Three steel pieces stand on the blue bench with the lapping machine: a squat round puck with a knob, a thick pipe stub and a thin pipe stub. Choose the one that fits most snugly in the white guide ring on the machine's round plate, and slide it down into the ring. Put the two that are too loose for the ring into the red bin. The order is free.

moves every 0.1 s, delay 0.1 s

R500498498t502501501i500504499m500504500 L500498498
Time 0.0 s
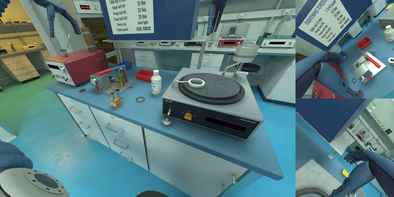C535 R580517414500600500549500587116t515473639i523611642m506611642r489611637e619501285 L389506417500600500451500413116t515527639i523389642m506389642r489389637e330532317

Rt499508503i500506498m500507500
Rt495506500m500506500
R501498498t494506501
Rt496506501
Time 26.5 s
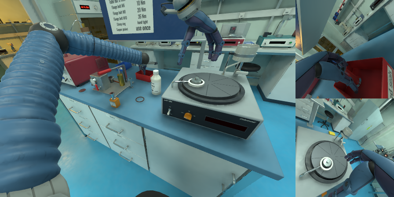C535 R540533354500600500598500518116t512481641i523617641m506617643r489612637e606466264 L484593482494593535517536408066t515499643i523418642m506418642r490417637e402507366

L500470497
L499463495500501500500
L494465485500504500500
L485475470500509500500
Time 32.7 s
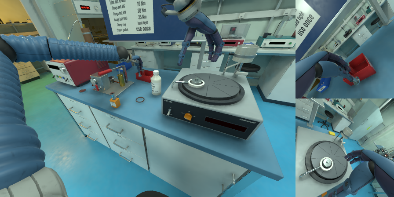C535 R541534354500600500598500518116t512481641i523617641m506617643r489612637e606466264 L481577460515594532459535416017t513470645i523444641m506433643r490441638e372504349

L532491531501504500500
L529493527501503499500
L521499519
L512506510t506460492
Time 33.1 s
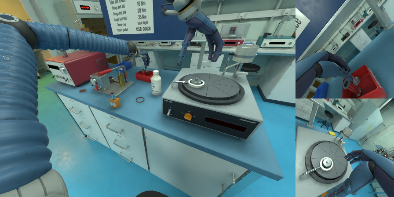C535 R541534354500600500598500518116t512481641i523617641m506617643r489612637e606466264 L494575472517594531454535419016t513470645i522444642m506433643r489443638e388499356

R499498498 L504504503
hold
L500497499
hold
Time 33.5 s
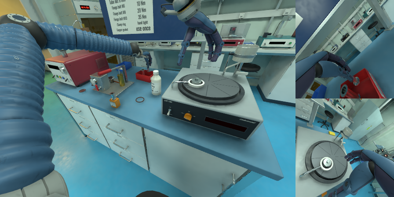C535 R540534354500600500598500518116t512481641i523617641m506617643r489612637e606466264 L496577474518593531454536419016t514470645i522444642m506433643r489443638e389501358

hold
Lt507460492i497519491m499521491
hold
hold
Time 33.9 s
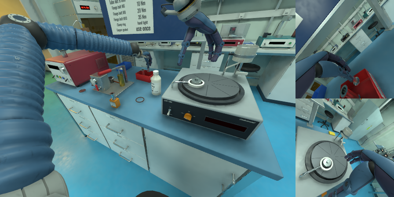C535 R540534354500600500598500518116t512481641i523617641m506617643r489612637e606466264 L496577475518593531454536419016t514470645i523444642m506434643r489443638e389501358

hold
L499497498
hold
hold
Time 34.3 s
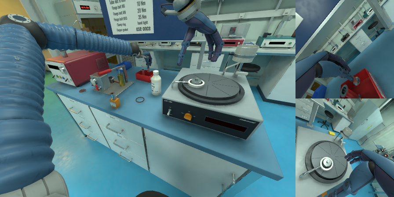C535 R540534354500600500598500518116t512481641i523617641m506617643r489612637e606466264 L496577475518593531454536419016t515470645i522444642m505434643r489444638e389501358

hold
L501508498
L501518498
L500525498
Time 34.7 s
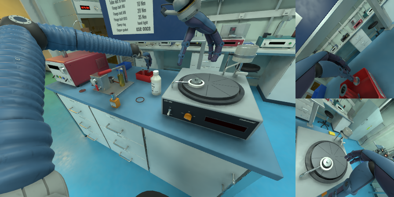C535 R540534354500600500598500518116t512481641i523617641m506617643r489612637e606466264 L496581475518593531454536419016t515470645i522444642m505434643r489444638e389503359

L499524498
L500522498
L500518498
L500514498
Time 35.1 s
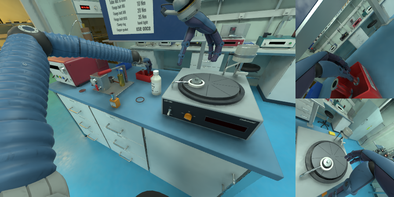C535 R540534354500600500598500518116t512481641i523617641m506617643r489612637e606466264 L496591474518593531454536419016t515470645i522444642m505434643r489444638e388509361

L500509498
L501504498t504459492i497519492r500500499
L500500499
L500499499
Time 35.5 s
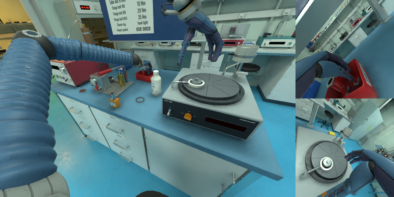C535 R540534354500600500598500518116t512481641i523617641m506617643r489612637e606466264 L496594474518593531454536419016t515470645i522443642m505434643r489443637e387511362

hold
hold
Lt502480497i499510496m500511496
Lt500499500i500500501m500501500
Lt500501500i500499500m500499500r500499500
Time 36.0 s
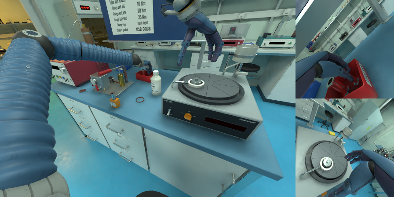C535 R540534354500600500598500518116t512481641i523617641m506617643r489612637e606466264 L496594475518593531454536419018t515471645i523443642m505434643r489443637e387511362

hold
Li499500499m500500499r500498500
Lt500500501i499499499m500500499r500498500
Lt500505501i499495500m500496500r500494500
